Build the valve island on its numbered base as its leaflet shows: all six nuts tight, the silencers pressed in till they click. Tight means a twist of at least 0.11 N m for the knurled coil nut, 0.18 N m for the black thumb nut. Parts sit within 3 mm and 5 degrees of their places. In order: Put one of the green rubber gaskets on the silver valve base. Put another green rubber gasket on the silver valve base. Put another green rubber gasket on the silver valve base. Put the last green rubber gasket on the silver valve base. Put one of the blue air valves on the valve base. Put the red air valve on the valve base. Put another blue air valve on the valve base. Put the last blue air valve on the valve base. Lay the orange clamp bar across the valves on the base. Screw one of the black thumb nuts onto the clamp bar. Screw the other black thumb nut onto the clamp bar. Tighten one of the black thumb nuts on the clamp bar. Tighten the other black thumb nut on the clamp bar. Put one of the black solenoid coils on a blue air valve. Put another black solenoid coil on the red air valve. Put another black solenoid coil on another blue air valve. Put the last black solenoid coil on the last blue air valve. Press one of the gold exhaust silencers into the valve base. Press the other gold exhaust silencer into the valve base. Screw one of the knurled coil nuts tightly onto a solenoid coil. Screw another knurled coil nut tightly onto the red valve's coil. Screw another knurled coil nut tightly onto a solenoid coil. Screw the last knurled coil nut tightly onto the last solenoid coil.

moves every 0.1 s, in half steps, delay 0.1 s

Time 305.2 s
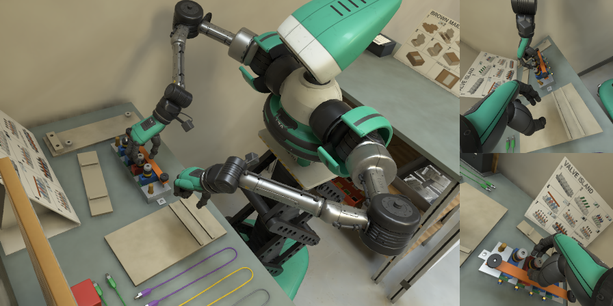C543 R469712466501600500415501447030t515526624i525572626m506570626r490540566l479539560e491643563 L509695414499600501573501431034t515477624i523429625m506429625r490460566l479461560e603640366

R474502513501494499500i499496499
R494500484503462500500i499496499
R510498469501434501500i500499500
R514500477499444501500
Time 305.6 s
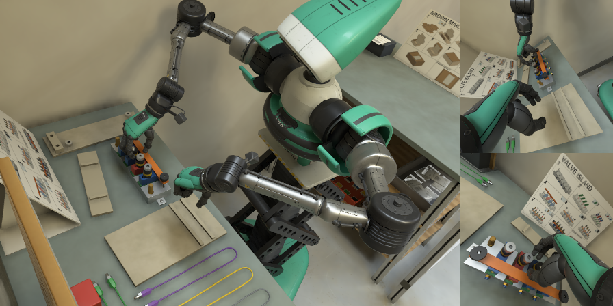C543 R467713465501600502430502429027t515526624i524568625m506568625r490540566l479539560e491644565 L509696414499600501573501431034t515477624i523429625m506429625r490460566l479461560e603640366

R505498490
hold
R500498500500500500500
hold
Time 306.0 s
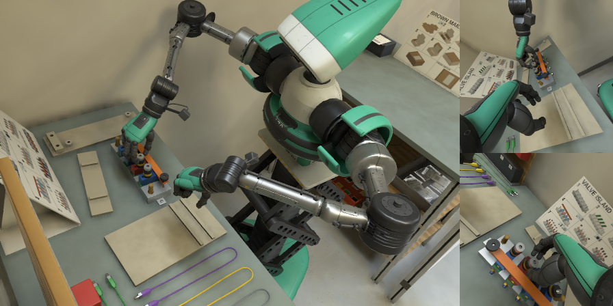C543 R468712464501600501438501422027t515526624i524568626m506568625r490540566l479539560e492645566 L509696414499600501573501431034t515477624i523429625m506429625r490460566l479461560e603640366

hold
hold
R501498501500506500500t500505500i500494500m500495500
R503498500500512500500
R504498499500520500500t500505500i500494500m500495500
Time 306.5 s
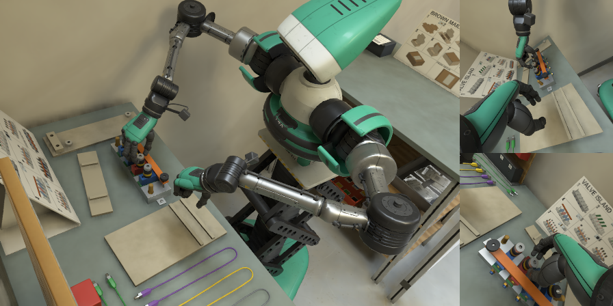C543 R468712464501600501435501424020t515529624i524564626m506564625r490540566l479539560e491645565 L509696414499600501573501431034t515477624i523429625m506429625r490460566l479461560e603640366

R503500497500526500500t500504500i500499500m500495500e494492484
R501500499500544500500t500501500i500498500m500499500
R500500500499560499500t501512496i499493497m500495497r500500499l500500499
R501500499499572499500t503523491i498487495m500490494r500500497l501500497e483490451
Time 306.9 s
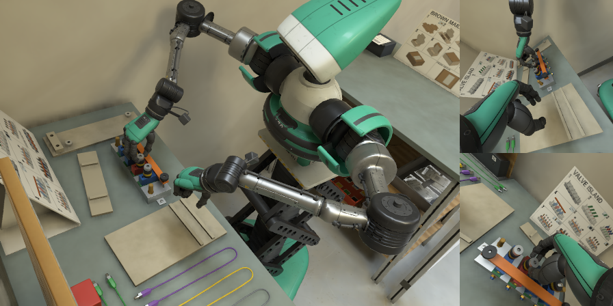C543 R468712464501600501419501441018t514530625i524562626m506563626r490540566l479539560e489644561 L509696414499600501573501431034t515477624i523429625m506429625r490460566l479461560e603640366

R501500499500576500500t504530487i497484494m499486493
R500498497500578500500t505528488i497486495r500500497l501501497
R499498499500580500500i497485495m499486494r500500497l501501497e484492425
R499498499500580500500
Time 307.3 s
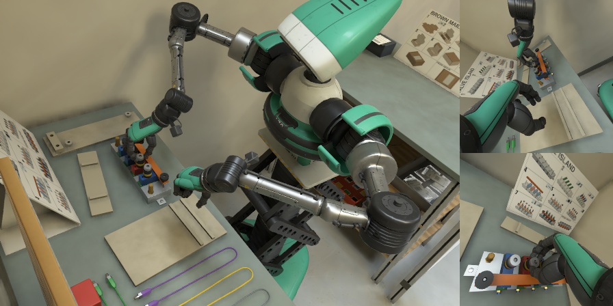C543 R468712463502600499400502490013t513533623i524561625m505562625r490540562l479539556e486642548 L509696414499600501573501431034t515477624i523429625m506429625r490460566l479461560e603640366

R500498500501578499500r500500497l500500498
R500498500501576499500
R500500500501572499500t509528488m500485493r500501497l500500498e498504438
R500498500500554500500
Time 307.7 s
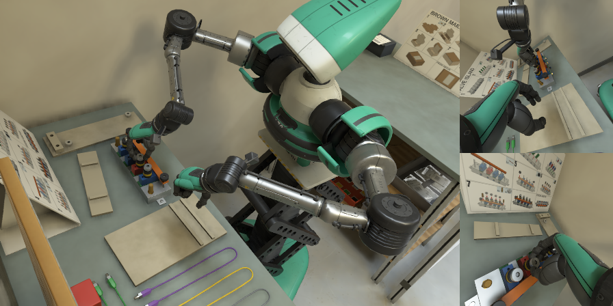C543 R468712463501600499410501543013t510533623i524559625m506563625r490540559l479540554e484643534 L509696414499600501573501431034t515477624i523429625m506429625r490460566l479461560e603640366

R501498501500536500500
R501498501500518500500t513527489i497488495r499501499l500501499
hold
hold
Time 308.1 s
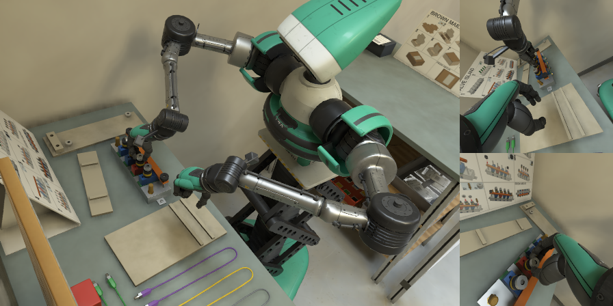C543 R468712463501600499421501562012t509533623i525559625m506563625r490541557l479540552e484644530 L509696414499600501573501431034t515477624i523429625m506429625r490460566l479461560e603640366

Rt514526489r500501499l500501499
hold
Rt515526489r500501499
hold
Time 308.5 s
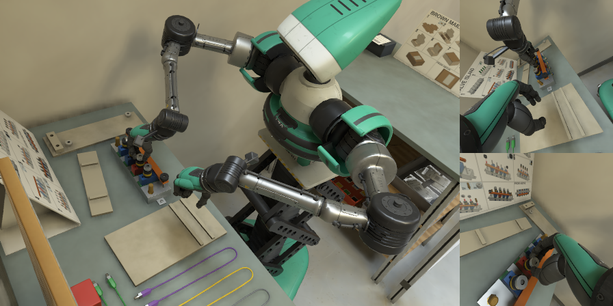C543 R468712463501600499421501562013t511533623i525559625m506562625r490542556l478542551e484644531 L509696414499600501573501431034t515477624i523429625m506429625r490460566l479461560e603640366

R500496500
hold
Rt514527488i496486494
hold
Rt508514496i497493498m499492497
R500496500t499500500i500500501m500499500
Rt499499500i500501500m500501500
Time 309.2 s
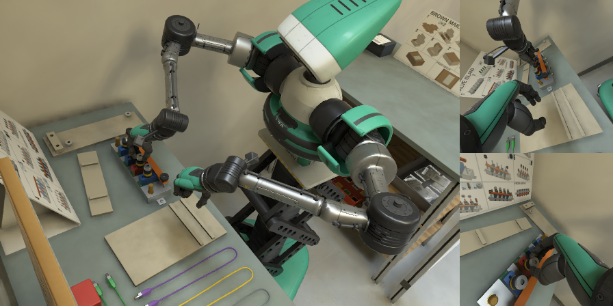C543 R468712463501600499421501562016t511531624i525560626m506564626r490543556l478542551e484644531 L509696414499600501573501431034t515477624i523429625m506429625r490460566l479461560e603640366

Rt500499500i500502500m501501500
Rt501499499i500502499m500501499
Rt501498499i500503499m500502499
R500498500500486500500t502495500i500506500m500505500r500500503l500499503
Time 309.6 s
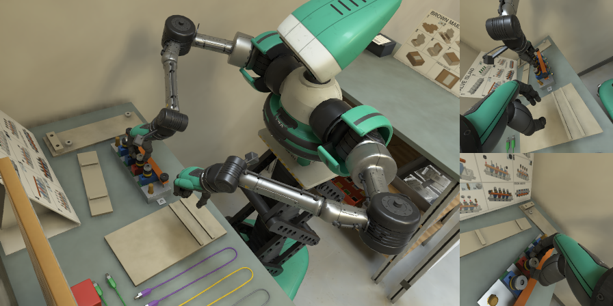C543 R468712463501600499421501562020t511529623i525563625m506566625r490543556l478542551e484644531 L509696414499600501573501431034t515477624i523429625m506429625r490460566l479461560e603640366

R500498500500460500500t503496501i499506500r500499504
R501500501501432499500i499503500m500502500r500498507l501498506
R503500503500412500500t502499501i499501500m500499500e506486573
R501500504501402501500r500500503l500500503
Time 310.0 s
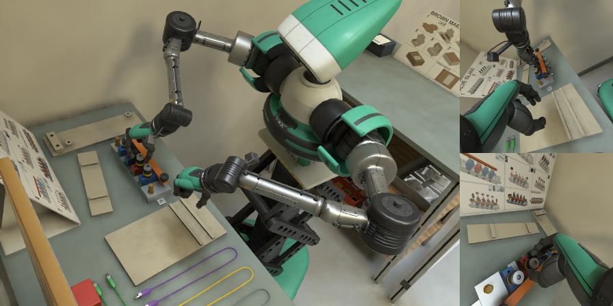C543 R468712463502600500403502525028t514525624i524568625m506569625r490541563l479539557e485642540 L509696414499600501573501431034t515477624i523429625m506429625r490460566l479461560e603640366

R501498501501398501500r500500502l500500502
R501502501500398500500r500500502l500500502
R500500503500398500500e523508589
R500500503499404501500r500500502
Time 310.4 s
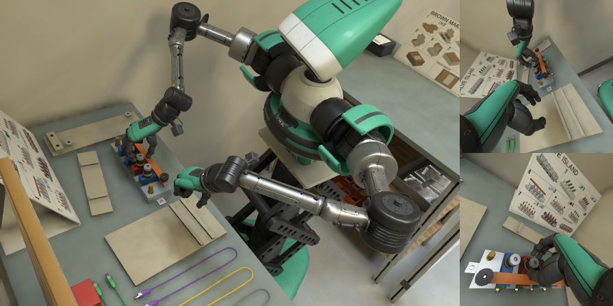C543 R468712464501600502415502448028t514525625i524568625m506568625r490541565l478539559e488643558 L509696414499600501573501431034t515477624i523429625m506429625r490460566l479461560e603640366

R501500501499416501500
R500496500497440500500
hold
R499500501499492499500
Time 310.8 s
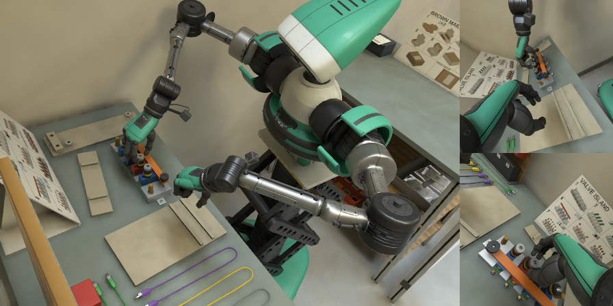C543 R468712464501600501438501422028t514525625i524568625m506568625r490541566l478539559e492644566 L509696414499600501573501431034t515477624i523429625m506429625r490460566l479461560e603640366

hold
R500500500500500500500
R500500500500504500500t501506500i500495500m500495500
R501500499500510500500i500490500
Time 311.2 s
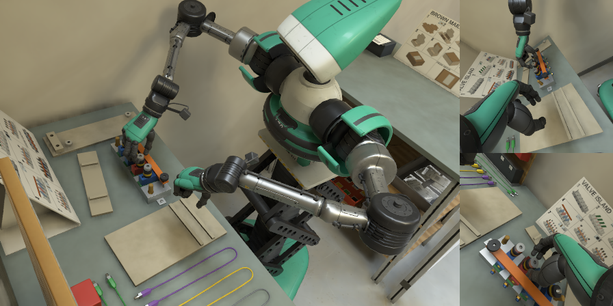C543 R468712464501600501437501422026t515526625i524567625m506567625r490541566l478539559e492645566 L509696414499600501573501431034t515477624i523429625m506429625r490460566l479461560e603640366

R501500499500516500500t500506500i500495500m500495500
R501498499500520500500t500505500i499495500m500495500
R500498500500532500500t501505498i499497499m500498499
R500500500500552500500t502517494i498491497m499493496r500500498l501500498e488492468
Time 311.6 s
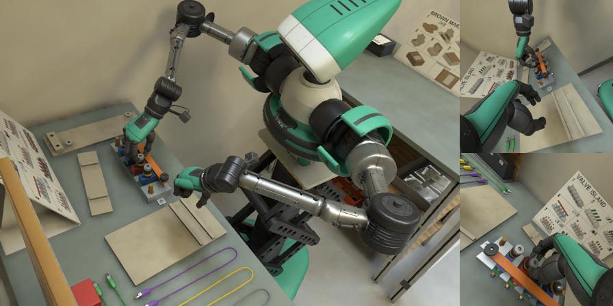C543 R468712463501600501426501432017t514531625i524562626m507563626r490541566l478539559e491644564 L509696414499600501573501431034t515477624i523429625m506429625r490460566l479461560e603640366

R500500500500566500500t503522492i498489496m499490495r500500497
R501498499500572500500t504522492i498489496l501500497
R499498499499576499500t507523491i498488496m500488495r500500497e482490435
R499498499500578500500t509526490i497488496m500486494r500500497l500500498
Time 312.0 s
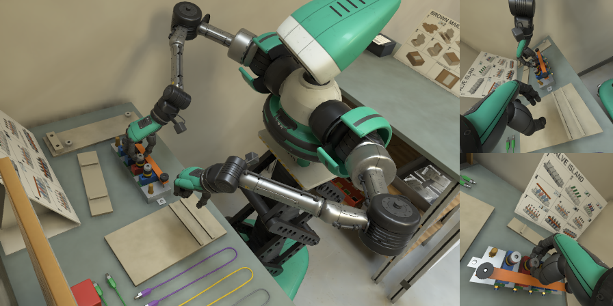C543 R468712463502600500402502481013t510533624i524558625m506563625r490541563l479539556e487643553 L509696414499600501573501431034t515477624i523429625m506429625r490460566l479461560e603641366

R499498501500576500500t511528488i497488495m499485493r500500497l500500498
R499498501500572500500t510529488m499483493r500500497l500500498e491494433
R500500503501562499500t512529488m498483492l500501498
R500498503501546499500t514529488m499483492r500501497l500501498
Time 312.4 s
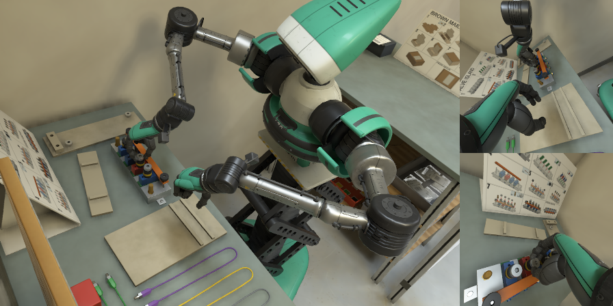C543 R468712463501600499403501523012t508533623i524557624m507564625r490540560l479540554e485642540 L509695414499600501573501431034t515477624i523429625m506429625r490460566l479461560e603640366

R500500503500526500500
R501500504500512500500t516529488r500501498l500501498
hold
R501500504
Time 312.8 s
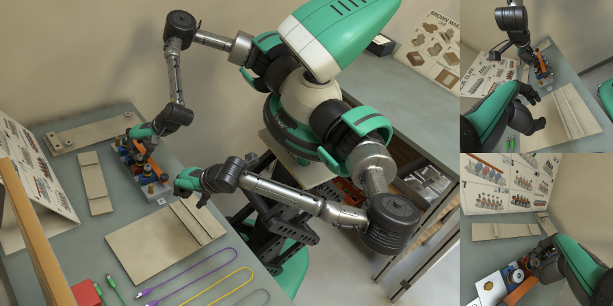C543 R468712462501600499406501535009t520536623i524556624m507564625r490541557l478541551e484642537 L509696414499600501573501431034t515477624i523429625m506429625r490460566l479461560e603640366

Rt508528488r499501499l500501499
R505498506t496507497i499497499m499491497r500501499
Rt491483506i501502501m500503501r500500501l500500501
R510496502t491482506i501502500m500505501r500499501l500499501
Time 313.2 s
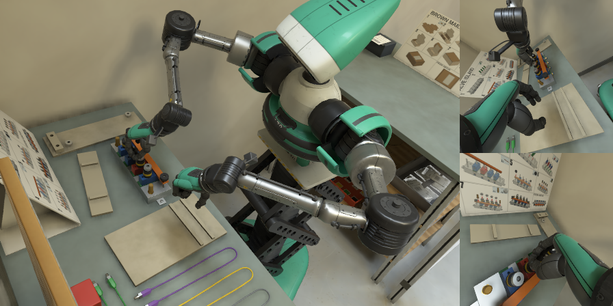C543 R467712463501600499407501536000t527549618i523557624m506561624r490542556l478542551e484642537 L508696414499600501573501431034t515477624i523429625m506429625r490460566l479461560e603640366

Rt491482506i501502500m501506501
R510500505t491483505i500502500m500505501
Rt491485503i500503500m500504500
R503504506501482499500t490486502i500507501m500504500r500500502l500500501
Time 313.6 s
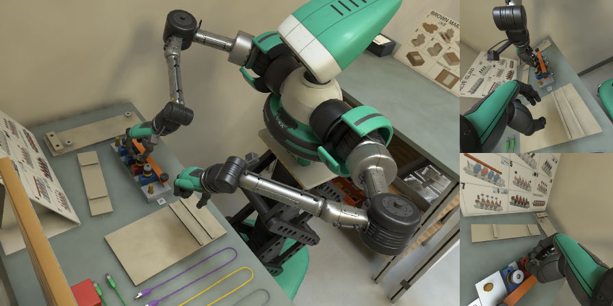C543 R468711463501600500406501535019t518530624i524561624m507568625r490541557l478541552e484642537 L509696414499600501573501431034t515477624i523429625m506429625r490460566l479461560e603640366

R500504503501454499500t495492501i500508501m500502500r500500504l501497503
R501500501500426500500t498497500i499508501m500499500r500499503l501498505e508496568
R501498501500408500500i499503501r500500502l501499505
R503500503500400500500r500500502e519504593
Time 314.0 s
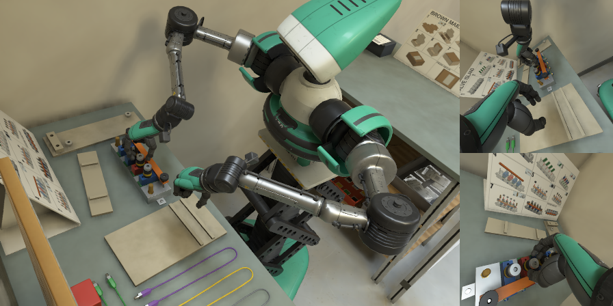C543 R468712463502600501401502484028t515525624i523569626m507568625r490541561l479539557e486642548 L509696414499600501573501431034t515477624i523429625m506429625r490460566l479461560e603640366

R503500503500396500500r500500502l500500503
R501500501499402501500r500500502
R499498501499412501500r500500502e522506561
R500498500499434501500r500500502
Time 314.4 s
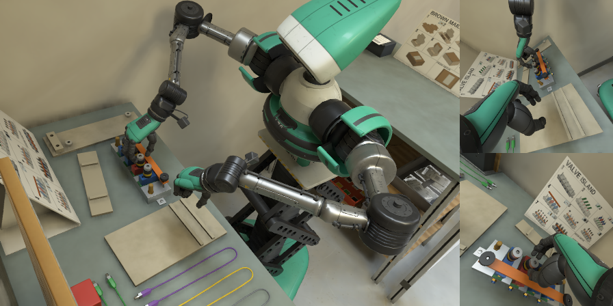C543 R468712464501600502431502428027t515526624i523568626m507568625r490541564l478539559e490644563 L509696414499600501573501431034t515477624i523429625m506429625r490460566l479461560e603640366

R500496500497466500500r500500502
hold
hold
hold
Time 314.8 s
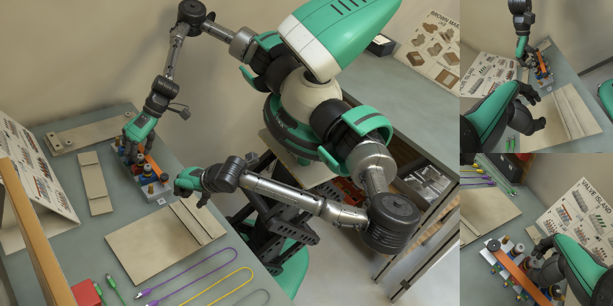C543 R468712464501600501438501422027t515526624i523568626m507568625r490541565l478539559e492644566 L509696414499600501573501431034t515477624i523429625m506429625r490460566l479461560e603640366

hold
hold
R501502499
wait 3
R500498503500506500500t500501501i500495500m500497500
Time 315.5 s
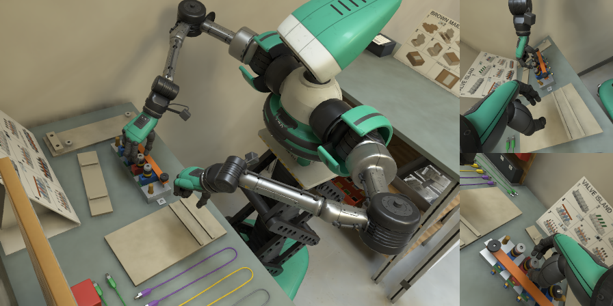C543 R468712463501600501437501422027t515526624i523568626m507568625r490541565l478539559e491644565 L509696414499600501573501431034t515477624i523429625m506429625r490460566l479461560e603640366

R500498503500512500500t500507501i500493500m500495500
R499500501500518500500t500510500i500493499m500495500
R501500499500524500500t500506500i500494500m500495500
R501500499500542500500t501505498i500495499m499497499
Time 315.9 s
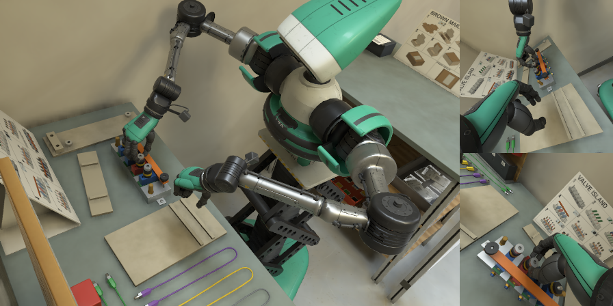C543 R468712464501600501426501432017t514531625i524562626m507563626r490541565l478539559e491644564 L509696414499600501573501431034t515477624i523429625m506429625r490460566l479461560e603640366

R500500500500560500500t502517494i499490497m499492496r500500498l501500498
R500500500500570500500t504527489i498486494m499487494r500500497e483486448
R501500499500574500500t506530488i497485494m499487494l501501497
R499498499500576500500t508530487i497485494m499485493r500500497
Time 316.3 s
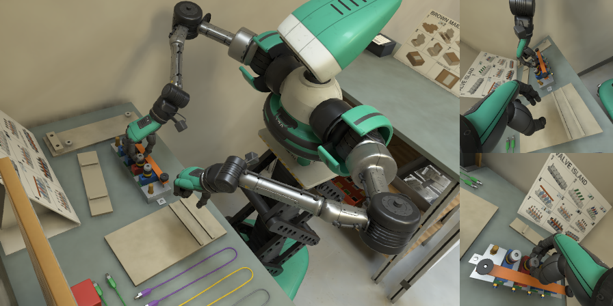C543 R468713463501600500403501475012t509534623i525559625m506562625r490541563l479539557e488643555 L509696414499600501573501431034t515477624i523429625m506429625r490460566l479461560e603639366

R499498499500576500500r500500497l501500498
R499498499500574500500t513529488l500500498e487496428
R499498501500570500500t516528489r500500497l500500498
R500498500501554499500t518526489l500500498
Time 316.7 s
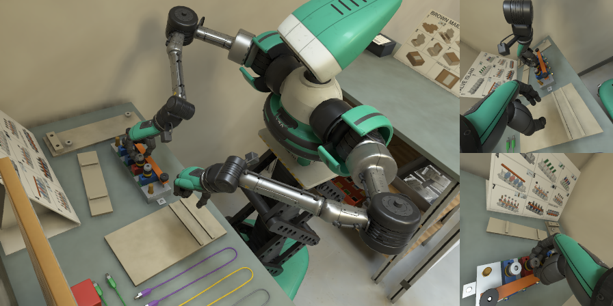C543 R468713464501600499402501519009t505535622i526558625m506560624r490541560l479540555e485643542 L509696414499600501573501431034t515477624i523429625m506429625r490460566l479461560e603641366

R500496497501536499500t519524491m500489495r500501497l500501498
R500498497500518500500t520522492i495488495m500490496l500501498
Rt520521492m500490496l500501498
R500498500t519520493i496489496r499501499
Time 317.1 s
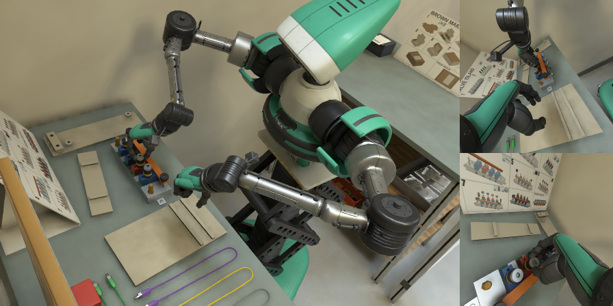C543 R468712463501600500406501535012t509534623i525559625m506562625r490541557l478541552e484643537 L509696414499600501573501431034t515477624i523429625m506429625r490460566l479461560e603641366

Rt518520493m500490495l500501499
Rt516520493r500501499
Rr500501499
Rt508510497i498494498m500495498
R500496500t499500500i499500500m500500501r500499500
Rt500499500i500501500m500501500
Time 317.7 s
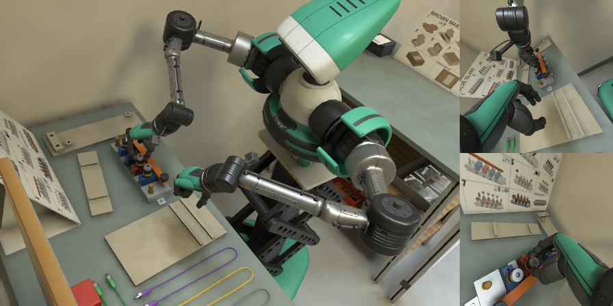C543 R468712463501600499406501534014t509533624i525560625m506563625r490542556l478542551e484643538 L509696414499600501573501431034t515477624i523429625m506429625r490460566l479461560e603641366

Rt501499500i500502500m500501500
Rt502498500i500502500m500502500
Rt502498500i500502500m500503500
Rt503493500i500507500m500507500r500499502l500500502
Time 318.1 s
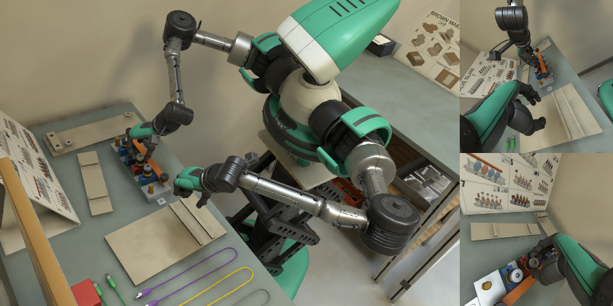C543 R468712463501600499406501535019t510530624i525563626m506565626r490542556l478542551e484643538 L509696414499600501573501431034t515477624i523429625m506429625r490460566l479461560e603641366

R500500500t504494501i499506500m500505500r500499506l501498505
Rm500502500r500499505l500499503
R500496500t503499501l501498505
R500486500t502501500r500500502l500499504
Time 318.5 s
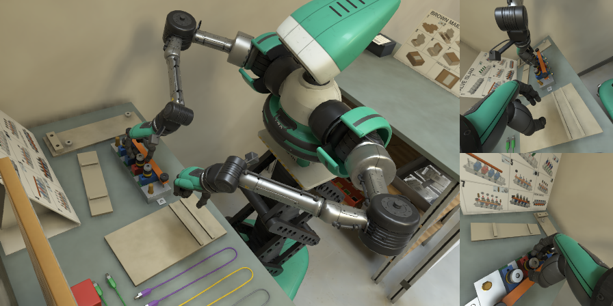C543 R468712463501600500406501535030t514524625i524569626m506569625r490540562l479539556e484643538 L509696414499600501573501431034t515477624i523429625m506429625r490460566l479461560e603641366

R500474503r500500502e504482504
R500460508500498500500r500500502
R491460526500494500500r500500502l501500501
R483480556501486499500r500500502
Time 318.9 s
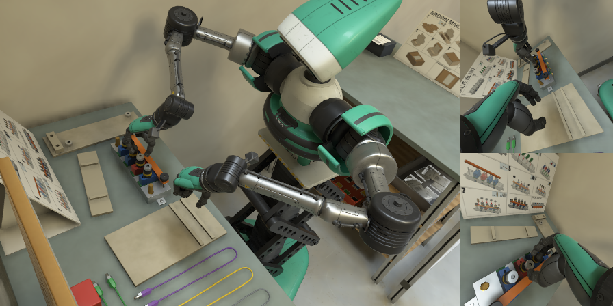C543 R467705465501600500406501533029t515525625i524569626m506569625r490540564l478539559e485639541 L509696414499600501573501431034t515477624i523429625m506429625r490460566l479461560e603639366

R470498583500478500500r500500502
R463516606500472500500
R460526617500470500500
R462528620500470500500
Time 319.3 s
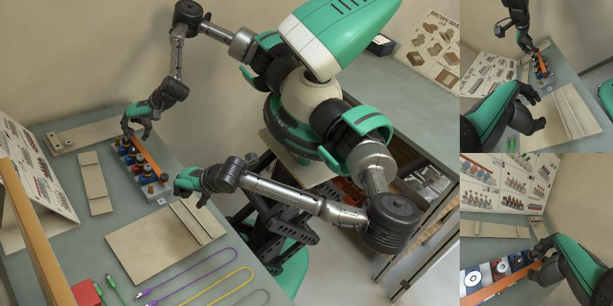C543 R460708488502600500401502513029t515525625i524569626m506569625r490540566l479539559e492644566 L509696414499600501573501431034t515477624i523429625m506429625r490460566l479461560e603640366

R462528620500470500500
R461528618500468500500
R459530620500468500500
R458530621501468501500e602544583
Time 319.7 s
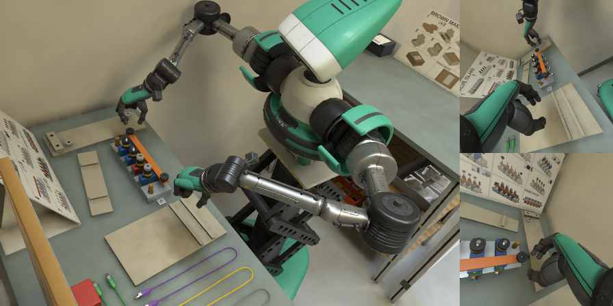C543 R452714512502600500400502491029t515525625i524569626m506569625r490540566l479539559e510653590 L509696414499600501573501431034t515477624i523429625m506429625r490460566l479461560e603640366

R460528617500470503500e596540565
R463528606500472503500e578534545
R471526585500478500500e558524529
R483524556500486500500e532512514
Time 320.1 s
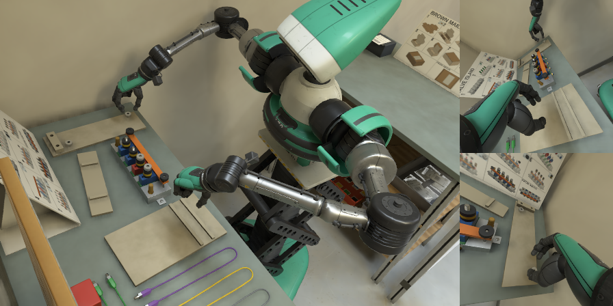C543 R446719530502600500403502474029t515525625i524569626m506569625r490540566l479539559e526660600 L509696415499600501573501431034t515477624i523429625m506429625r490460566l479461560e603640366

R491514526e512502505
R498508510501498501500e503500500
Re499502499
hold
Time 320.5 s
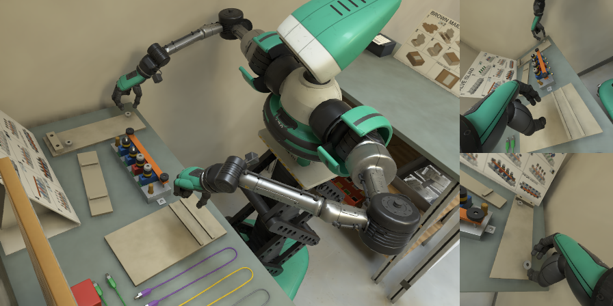C543 R445721534501600500404501471029t515525625i524569626m506569625r490540566l479539559e528660601 L509696414499600501573501431034t515477624i523429625m506429625r490460566l479461560e603640366

hold
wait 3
R500498497
hold
hold
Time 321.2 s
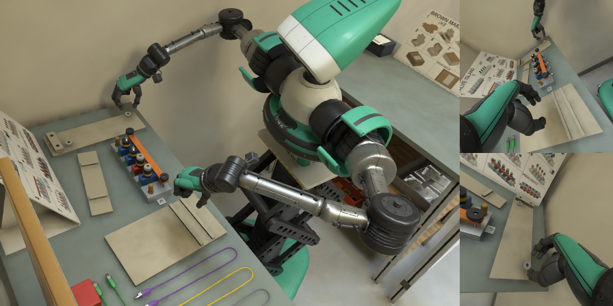C543 R445721534501600500404501472029t515525625i524569626m506569625r490540566l479539559e528660600 L509696414499600501573501431034t515477624i523429625m506429625r490460566l479461560e603640366

hold
R500510500
R499520499
R499534499
R499538499
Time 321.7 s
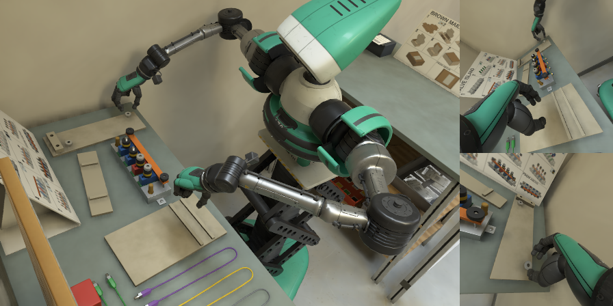C543 R445723533501600500404501472029t515525625i524569626m506569625r490540566l479539559e527660600 L509696414499600501573501431034t515477624i523429625m506429625r490460566l479461560e603640366

R500534500
R500522500
R501512501
hold
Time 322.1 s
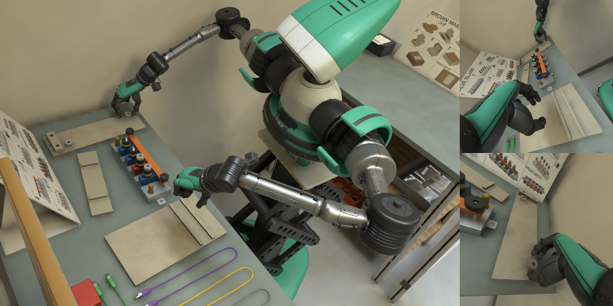C543 R445730533501600500404501472029t515525625i524569626m506569625r490540566l479539559e526659599 L509696414499600501573501431034t515477624i523429625m506429625r490460566l479461560e603640366

hold
Rt500503500i499496500m501497500
Rt500505500i499494500m501495500
Rt500505500i500494500m500495500
Rt500505500i500494500m500494500
